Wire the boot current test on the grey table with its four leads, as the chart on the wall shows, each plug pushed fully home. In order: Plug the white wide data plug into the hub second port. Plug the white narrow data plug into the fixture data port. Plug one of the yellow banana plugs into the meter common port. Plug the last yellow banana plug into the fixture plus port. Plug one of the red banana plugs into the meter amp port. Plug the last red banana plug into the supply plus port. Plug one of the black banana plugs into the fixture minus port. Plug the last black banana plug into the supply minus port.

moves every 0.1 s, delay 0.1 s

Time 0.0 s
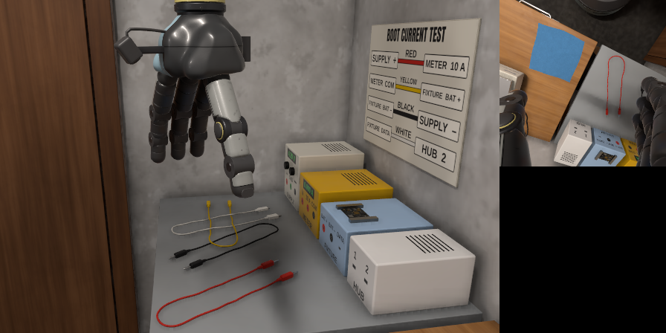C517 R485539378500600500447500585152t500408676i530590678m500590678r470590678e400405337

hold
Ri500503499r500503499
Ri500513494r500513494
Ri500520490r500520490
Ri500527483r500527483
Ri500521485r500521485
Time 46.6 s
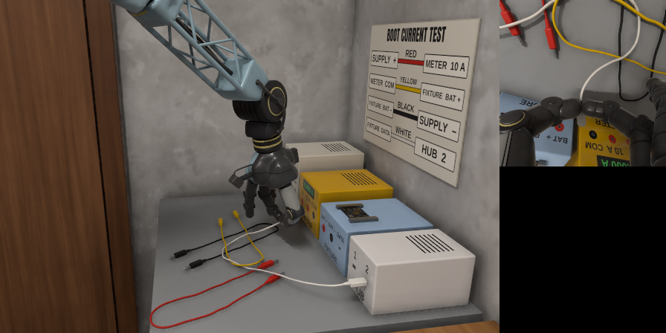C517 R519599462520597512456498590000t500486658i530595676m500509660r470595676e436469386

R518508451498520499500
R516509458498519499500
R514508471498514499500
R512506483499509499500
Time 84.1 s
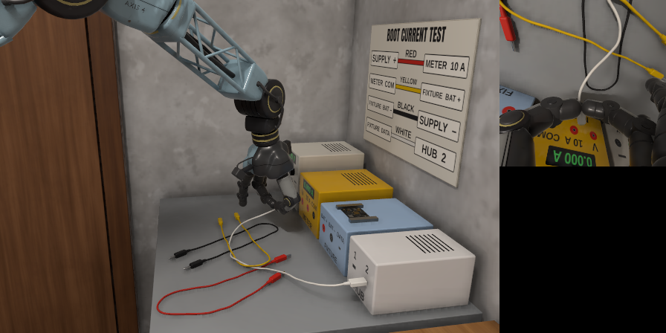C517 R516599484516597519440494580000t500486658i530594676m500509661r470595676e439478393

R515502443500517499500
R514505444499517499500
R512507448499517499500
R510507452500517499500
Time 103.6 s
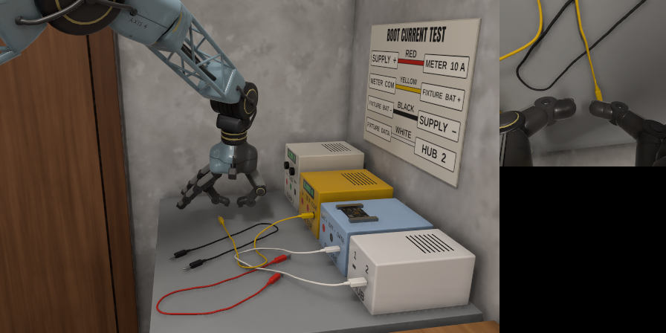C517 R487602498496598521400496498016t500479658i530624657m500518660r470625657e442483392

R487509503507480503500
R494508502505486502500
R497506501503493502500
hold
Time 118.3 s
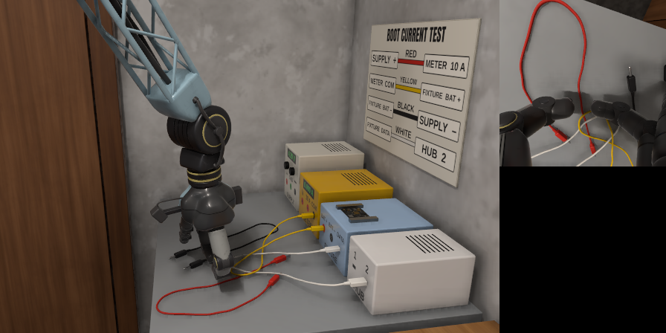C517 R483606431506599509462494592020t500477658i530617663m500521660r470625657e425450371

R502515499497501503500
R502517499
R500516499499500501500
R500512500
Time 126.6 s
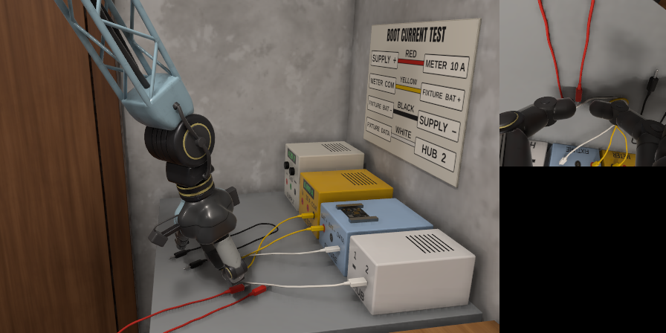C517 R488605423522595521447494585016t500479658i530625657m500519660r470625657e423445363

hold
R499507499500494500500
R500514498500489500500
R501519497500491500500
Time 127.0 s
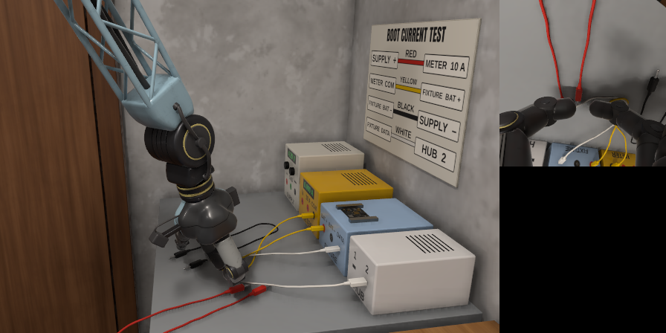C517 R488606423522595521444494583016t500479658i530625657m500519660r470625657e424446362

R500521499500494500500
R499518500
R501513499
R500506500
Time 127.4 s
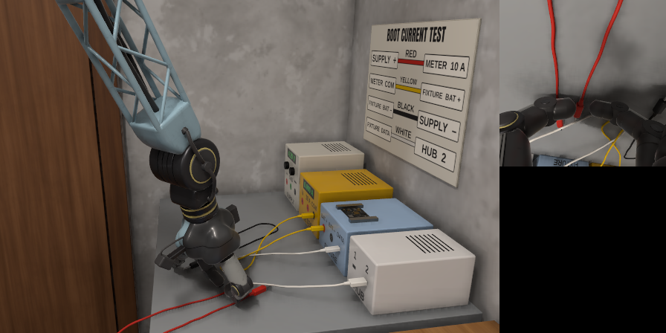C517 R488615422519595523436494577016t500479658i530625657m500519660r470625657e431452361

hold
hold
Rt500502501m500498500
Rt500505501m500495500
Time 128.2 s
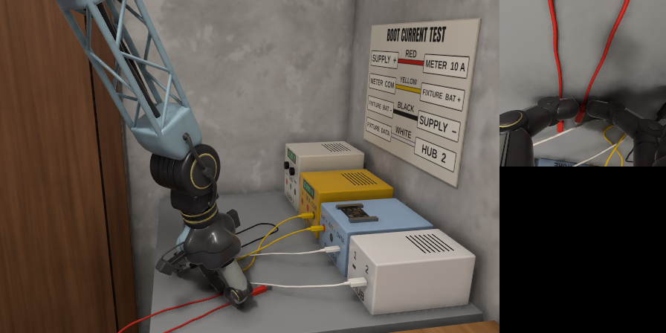C517 R488615422520595523436495577007t500483658i530625657m500514660r470625657e431452362

Rt500504500m500495500
Rt500500499m500498499r500499501
Rt500503498i500497502m500494497r500495504
Rt500506497i500493506m500490495r500493506
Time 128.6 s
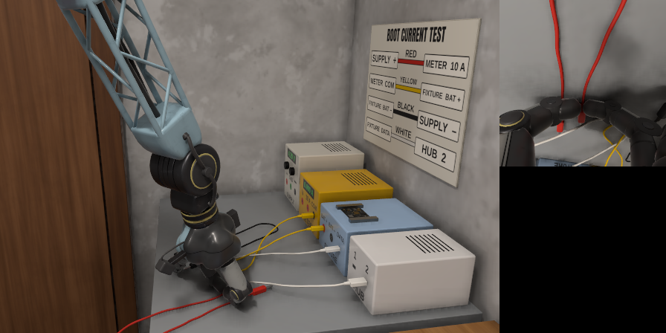C517 R488615422520595523436495577001t500485658i530625657m500510661r470625657e431452362

Ri500493506m500490494r500492506
Ri500492506r500492506
R500501500i500492506r500492506
Rt500506497i500492506m500491495r500492505
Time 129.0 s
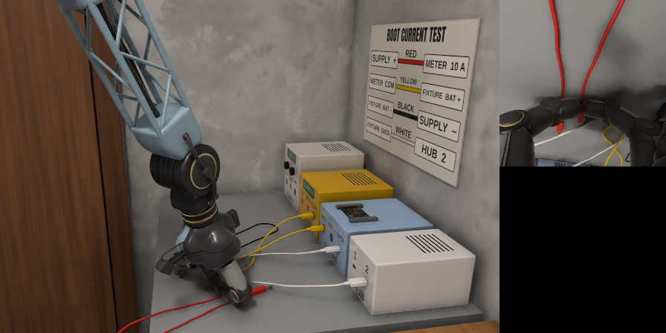C517 R488615423519595524436494577000t500486658i530619662m500509660r470615665e432452361

Ri500492506r500492505
R500501499500500499500t500507496m500489494r500492505
R500498498t500509495i500492506m500487492r500492505
R498495497m500486492r500492505
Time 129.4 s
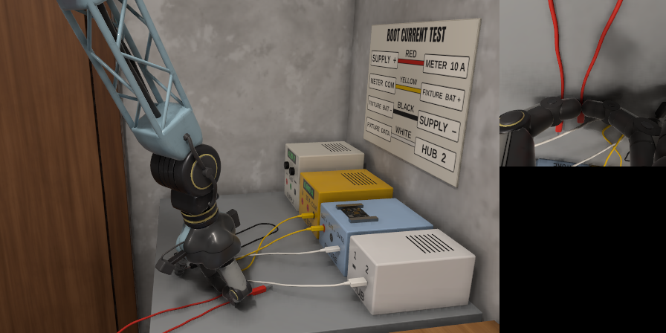C517 R488615422519595524436493577000t500486658i530617664m500509660r470605671e432452360

R496491497i500492505r500492504
R496488497i500492505
R497486498t500508495i500492505m500488493
R498487499t500506497i500492505m500492496r500497501
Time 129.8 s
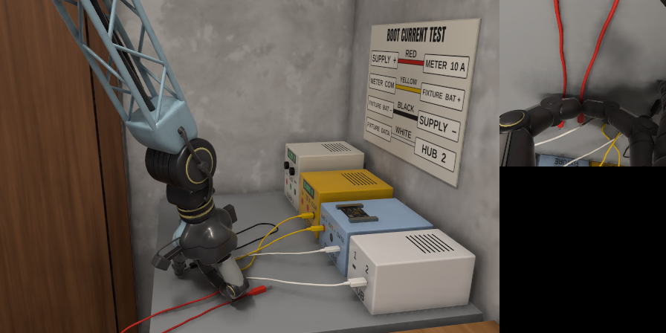C517 R487611421520595524436494577000t500486658i530607670m500509660r470596676e428448359

R499492500t500505497i500493504m500493496
hold
hold
R502494509499501500500i500498501
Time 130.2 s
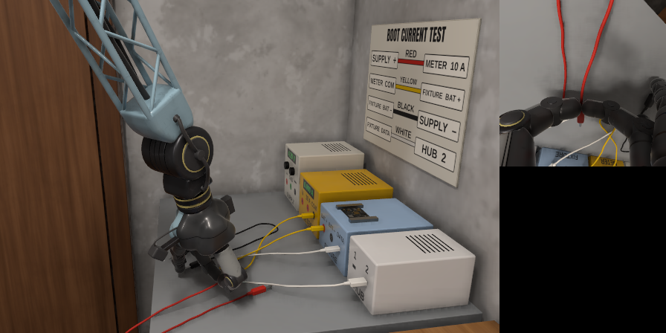C517 R486608421520595524436494577000t500486658i530599675m500509660r470594676e427447358

R504487521499503500500
R508484535498505500500r500501500
R512485543498507499500i500499500
R515486550497509499500
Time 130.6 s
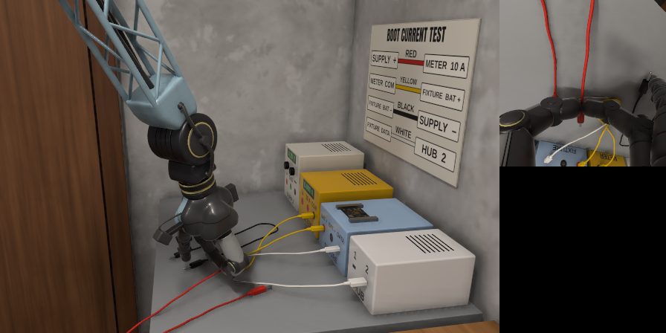C517 R489603432521595521440496580000t500486658i530598675m500509660r470595676e423447368

R516486554497509499500i500499500m500492495
R517488556497509499500t500506496i500498501m500490494
R518491556497509499500t500507496m500489494
R519495556497509499500t500508495m500488492
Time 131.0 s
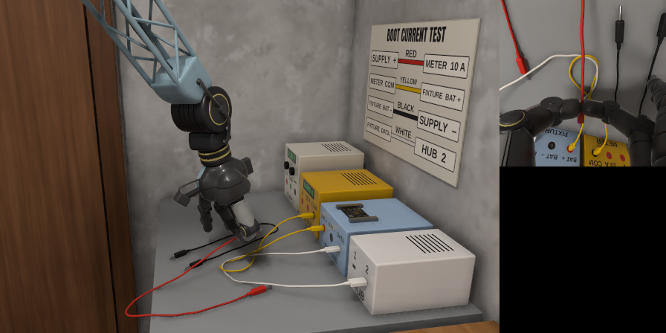C517 R496598454524596514452499588000t500486658i530596676m500509660r470595676e421454387

R521498556497509498500t500509494i500499500m500486491
R522502556497509498500
R522506556497509499500
R523511550497509499500
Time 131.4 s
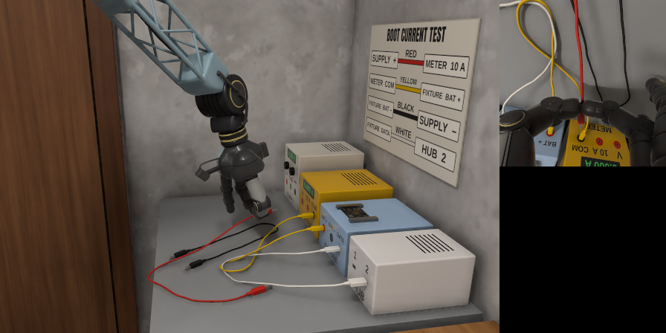C517 R505597479526596505464504593000t500486658i530595676m500509660r470595676e423470406

R522514543497509499500
R520514530498508499500
R517511518499505499500
R512506506500503499500t500508495i500499500m500487492r500499500
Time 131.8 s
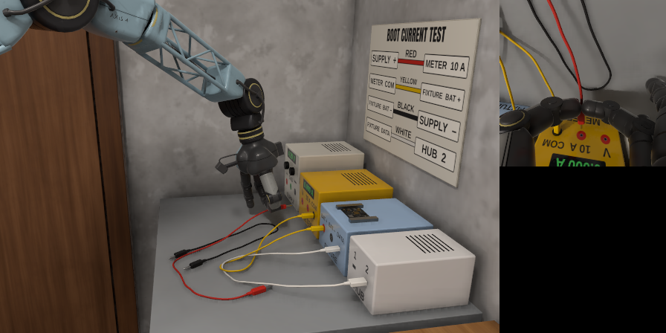C517 R514603495526597498476509597000t500486658i530595676m500509660r470595676e427491418

Rm500489493
Rt500507496m500490494
Rt500504497m500493496
R500500500
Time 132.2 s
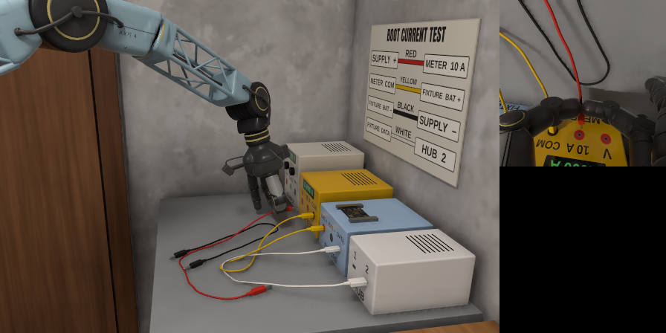C517 R516604496526596497478509597000t500486658i530594676m500509660r470594677e427492418

R503500501500501501500
R505499502499502503500
R507499502499503504500
R506499501499502504500
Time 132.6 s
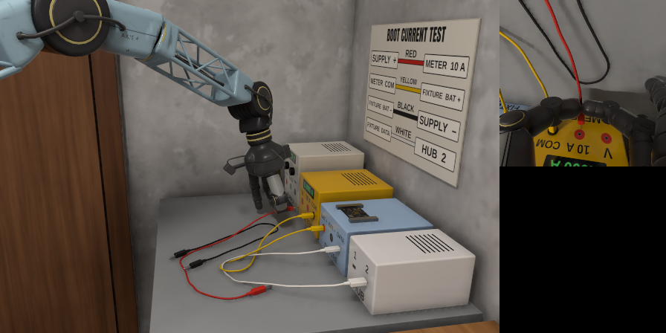C517 R517604496523597496480509597000t500486658i530594676m500508660r470594676e429497419

R506500500
R507500501500501501500
R506500501500502501500
R505499501500501501500
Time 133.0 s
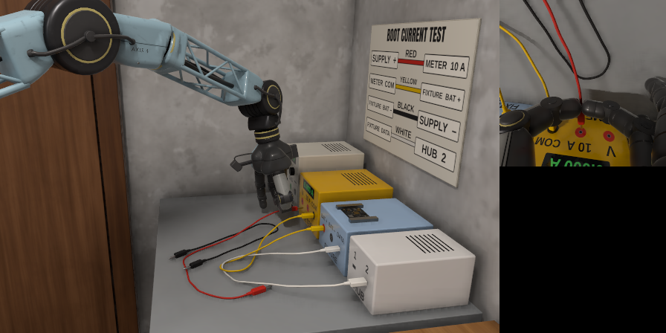C517 R520604497520598495481509598000t500486658i530594676m500508660r470594676e432502419

R504499501
R504500501
R504500501
R504499501
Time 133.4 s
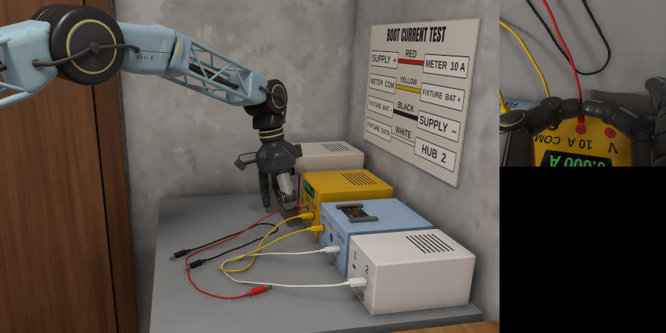C517 R522604497519598495482509598000t500486658i530594676m500508660r470594676e433505420

R504499501
hold
hold
hold
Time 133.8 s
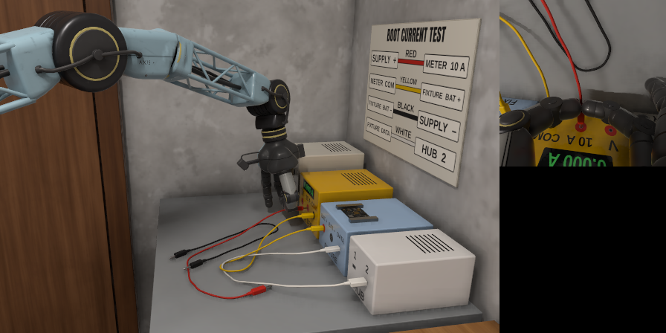C517 R523604497519598495482509598000t500486658i530594676m500508660r470594676e433507420

hold
R501500500t500505497i500501500r500501500
R502499500500499500500t500507496i500502500m500490494
R504499500500497500500t500508495m500487492
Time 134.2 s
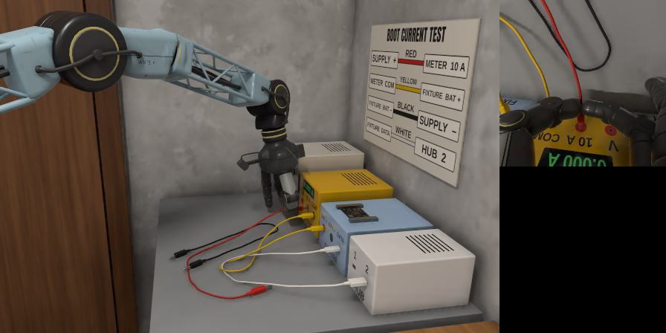C517 R523604497519598495482509598000t500486658i530595676m500509660r470595676e433507420

R505499500500496500500t500510494m500485490
R505500500500497500500t500512493i500499500m500483488
R505500500500497500500t500513492m500481487
R505500500500497500500t500514491m500479485
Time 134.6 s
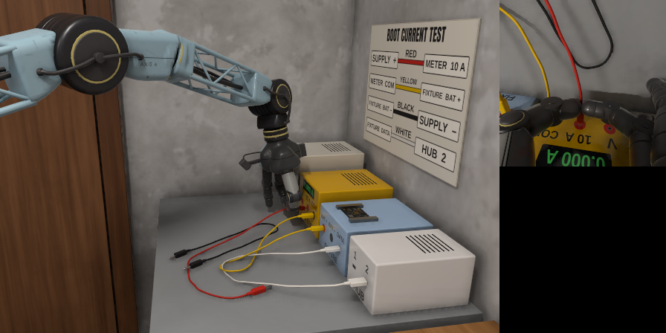C517 R524603498519598496478509597000t500486658i530595676m500508660r470595676e434508419

R507499501t500515490m500478484
R508499501
R509499501
R509499501
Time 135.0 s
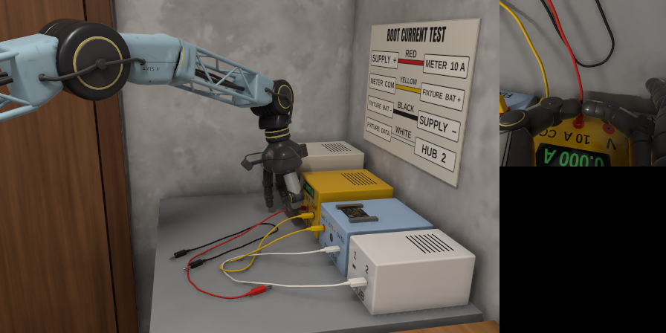C517 R525604498519598496475509597000t500486659i530595676m500508660r470595676e435510420

hold
hold
hold
Rt500509494m500486492
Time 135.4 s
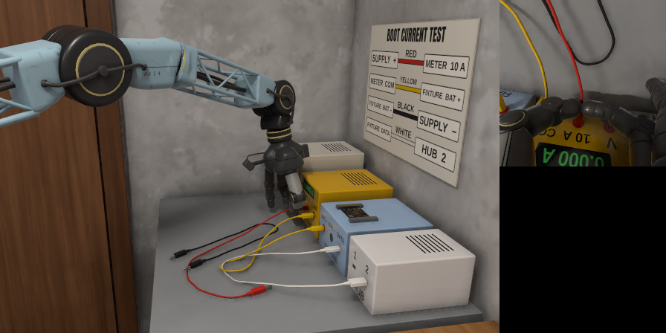C517 R526604498519598496476509597000t500486659i530595676m500508660r470595676e435512420

R505498499t500502499m500497499
Rt500499500m500501500
R504497498
R498491493t500498500
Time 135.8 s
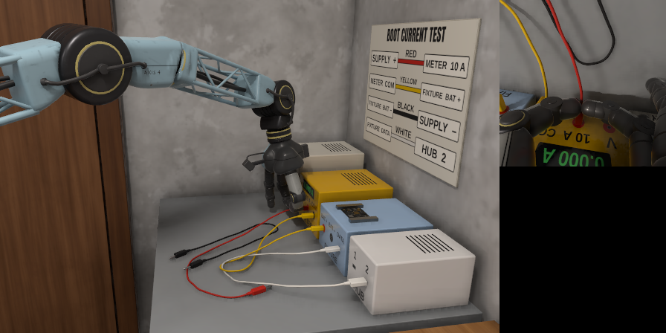C517 R526604498519598496475509597000t500486659i530595676m500509660r470595676e435511420

R491485485m500502500
R484485476500499500500t500495500m500504499
R482489471501498500500t500493499i500514493m500508500r500514492
R482492467501498500500t500495499i500520489m500508500r500519489
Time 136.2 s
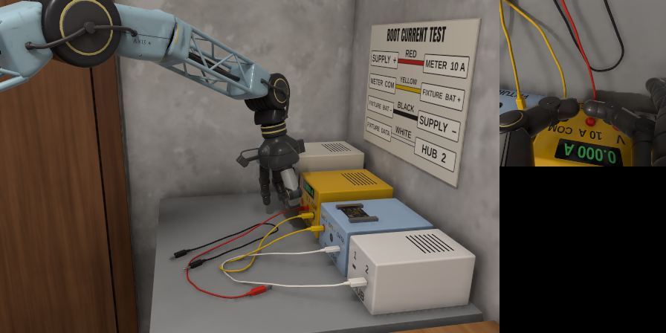C517 R522599491520598496475509596006t500483659i530595676m500512659r470595676e433497416

R482494462502497499500i500520488r500519488
R483497456502496499500i500516489r500516488
R484499450502495499500i500511492r500511491
R484502446503495499500r500508494
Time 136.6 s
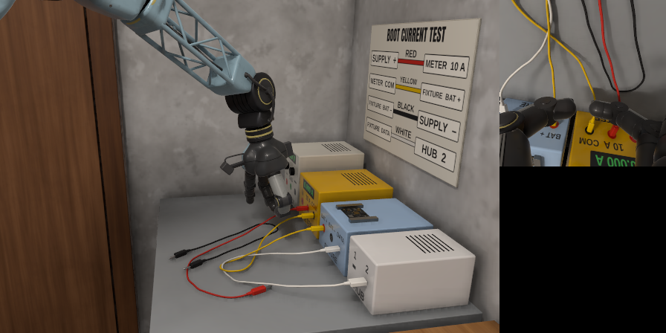C517 R514597471523597501469506595016t500479658i530621660m500519660r470620660e427470401

R483505443504494499500i500503497
R483506441504493499500t500501500
R484507441503493499500i500503497
R485508443504493499500
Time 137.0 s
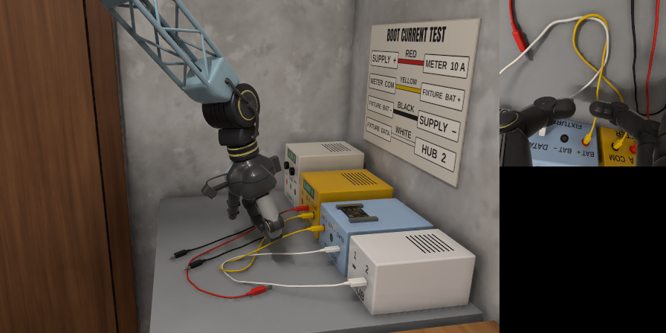C517 R506600446525596510459502591016t500479658i530621660m500519660r470625657e425455384

R486508447504493500500
R487507450504493500500
R488507461505494499500i500504496
R490508473504494499500
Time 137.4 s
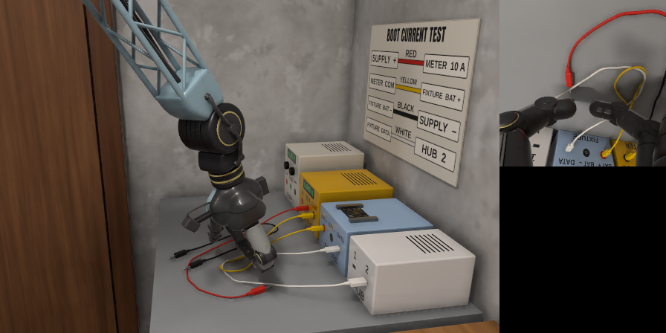C517 R500603425526595519450496587016t500479658i530622659m500519660r470624657e426449366

R494506486502496500500
R498503495
hold
hold
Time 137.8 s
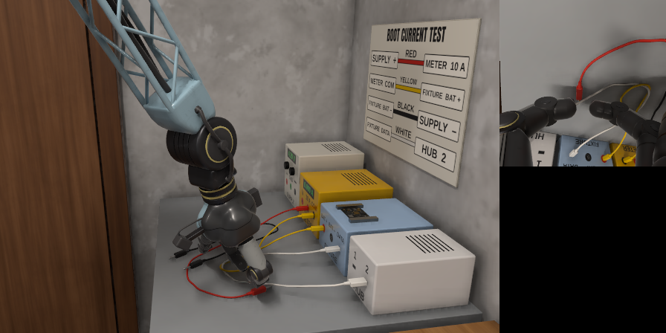C517 R499605422525594521447495585016t500479658i530622659m500519660r470624657e427448361

R500508498501500501500
R499516497
R499520497
R499518499500499500500
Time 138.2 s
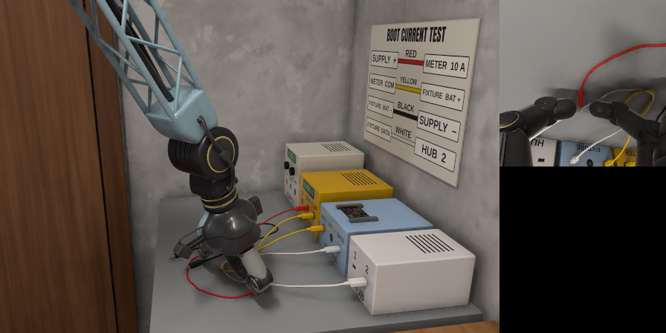C517 R498611421524594522447494585016t500479658i530622659m500519660r470624657e431451362

R500514500
R500511500
R499506500
hold
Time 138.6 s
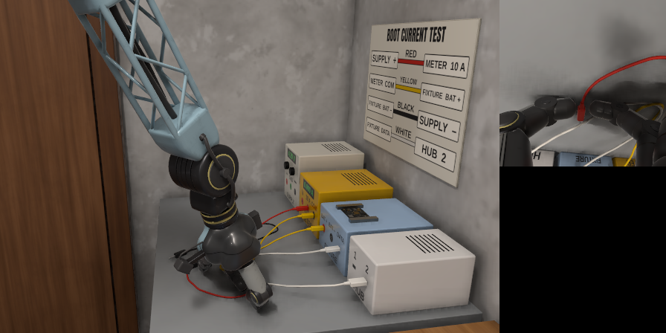C517 R498615421524594522446494584016t500480658i530622659m500519660r470624657e433454363

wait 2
R500501500t500501500i500503497m500499500
Rt500505500m500495500
R500501500
Ri500503497m500495500
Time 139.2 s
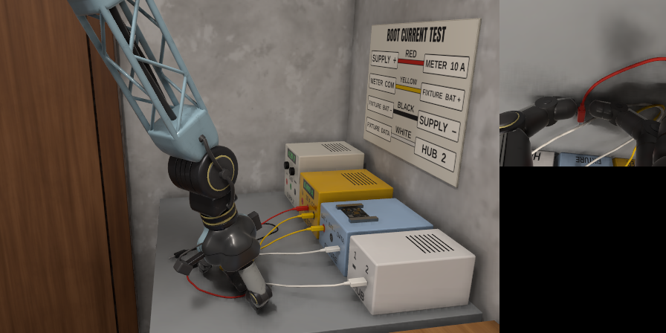C517 R498615421524594522446494584011t500482657i530622660m500516660r470624657e433454364

Rt500503500m500495500
Rt500503500m500495500
Rm500495500
Rt500503500m500496500
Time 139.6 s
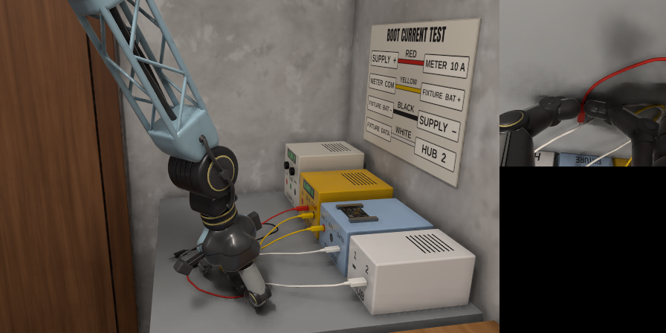C517 R498615421524594522446494584002t500485657i530621660m500511660r470624657e433454363

Rt500499500m500499500
Rt500501499i500502498m500497498r500499501
Rt500503498i500499501m500493496r500495504
Rt500505497i500494504m500491494r500491507
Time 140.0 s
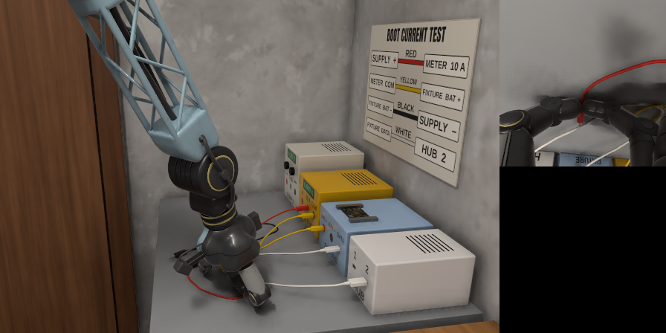C517 R498615421524594523446494584000t500486657i530621660m500509660r470624657e433454363

Ri500492506
Rt500506497i500492506r500492506
Ri500492506m500490494r500492505
R499498499t500507497m500489494r500492505
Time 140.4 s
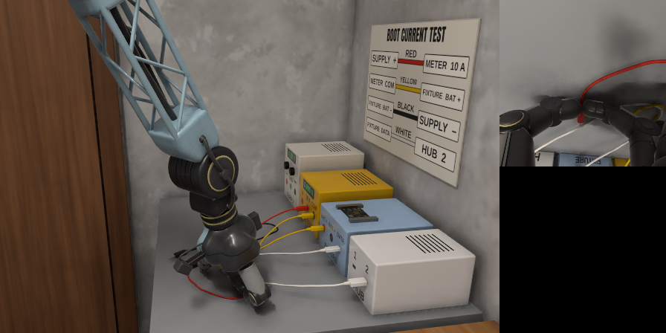C517 R498615421524594523447493584000t500486657i530618663m500509660r470614666e433454362

R498495499t500507496i500492506r500492505
R496491498i500492506r500492505
R495487497i500492505r500492505
R496485498t500505497i500492505m500492495r500491504
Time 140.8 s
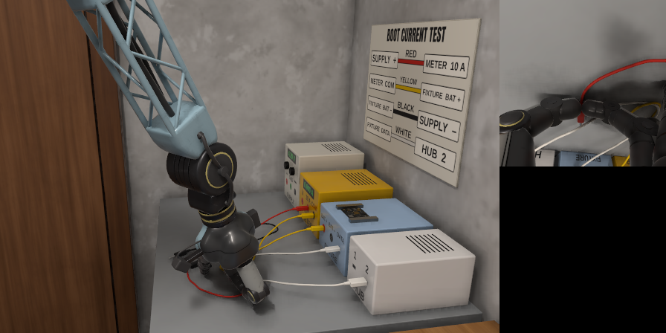C517 R497613420524594523447493584000t500486658i530610669m500509660r470603672e431451361

R498486499t500503498i500494504m500495497r500494503
R499492500i500495503
Ri500498501
Ri500500499
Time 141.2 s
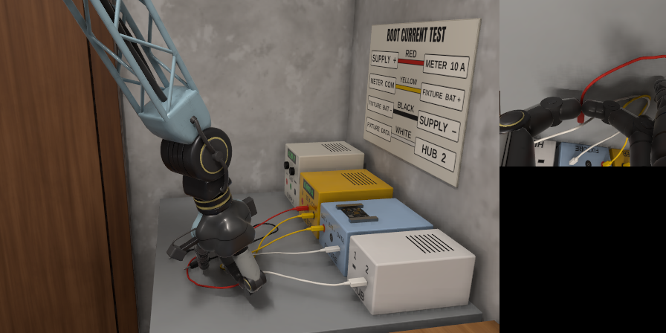C517 R496608420524594523446494584000t500486658i530602674m500509660r470596676e428449360

Ri500500499r500501499
R499500499i500498501
R492499496i500495502
R483498494500501500500
